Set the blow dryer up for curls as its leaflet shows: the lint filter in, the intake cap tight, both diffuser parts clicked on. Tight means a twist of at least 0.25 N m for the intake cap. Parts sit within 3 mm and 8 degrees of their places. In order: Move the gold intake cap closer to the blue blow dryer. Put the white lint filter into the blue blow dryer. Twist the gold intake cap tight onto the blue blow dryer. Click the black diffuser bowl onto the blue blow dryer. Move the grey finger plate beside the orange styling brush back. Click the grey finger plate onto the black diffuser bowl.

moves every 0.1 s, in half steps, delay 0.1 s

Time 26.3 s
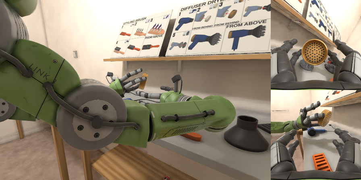C513 R516537393445500583583499555104t518440646i518560647m482560647r482440647e482520308 L505526423593468519502454411102t518559646i518441647m482454649r482540650e391532360

L490506483476526499500
L492506485474524502500
L494506487474524503500
L494508489475522505500
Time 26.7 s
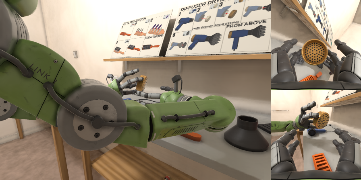C513 R516537393445500583583499555104t518440646i518560647m482560647r482440647e482520308 L504527420595470507486438423102t518559646i518441647m482454649r482540650e391531360

L493508491475522507500
L493508491473520508500
L495508493471520510500
L495508495473518510500
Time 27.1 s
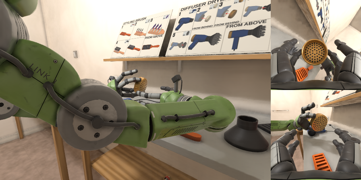C513 R516537393445500583583499555104t518440646i518560647m482560647r482440647e482520308 L503530418597475499480425437102t518559646i518441647m482454649r482540650e393530361

L495508497473518512500
L495508497471516512500
L497506496472516514500
L497508496472516514500
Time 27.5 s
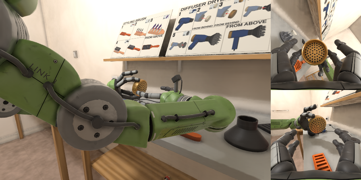C513 R516537393445500583583499555104t518440646i518560647m482560647r482440647e482520308 L503532417598481490479412456102t518559646i518441647m482454649r482540650e394529362

L497508496472514516500
L498506498472512516500
L498508498474512518500
L498508498474512516500
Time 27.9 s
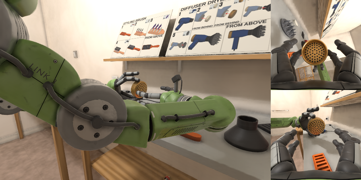C513 R516537393445500583583499555104t518440646i518560647m482560647r482440647e482520308 L502534416598490483487403481102t518559646i518441647m482454649r482540650e396528365

L498506498476512515500
L498506498480510515500
L500504500483506510500
L500502500489504508500
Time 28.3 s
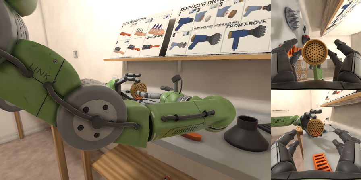C513 R516537393445500583583499555104t518440646i518560647m482560647r482440647e482520308 L502536416597497476497400498102t518559646i518441647m482454649r482540650e398526367

hold
hold
R491498507t500502500
R484498516500498500500t500506500i500494500m500494500r500506500
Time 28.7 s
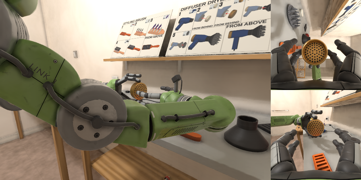C513 R516537393445500583583499555104t518440646i518560647m482560647r482440647e482520308 L502536416597499475499400501102t518559646i518441647m482454649r482540650e398526368

R477498527i500490500m500490500r500510500
R475498536i500496500m500496500r500504500
R469498541i500496500m500496500r500504500
R469496541t500501500i500497500m500497500r500503500
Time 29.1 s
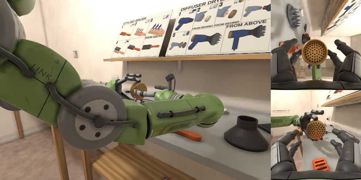C513 R511537400444500583583499556091t518446646i518553647m482553647r482447647e481520308 L502536416597499475499400501102t518559646i518441647m482454649r482540650e398526368

R471496538t500502500
R474496534t500504500
R481498527502500500500t500506500i500491500m500491500r500509500
R488500518t500501500i500499500m500499500r500501500
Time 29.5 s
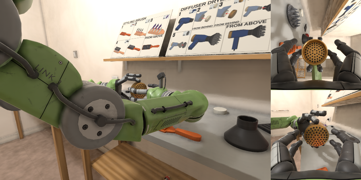C513 R505536408444500583583499556085t518449646i518550647m482550647r482450647e480521309 L502536416597499475499400501102t518559646i518441647m482454649r482540650e398526368

R493500509t500499500i500502500m500502500r500498500
Rt500499500
hold
hold
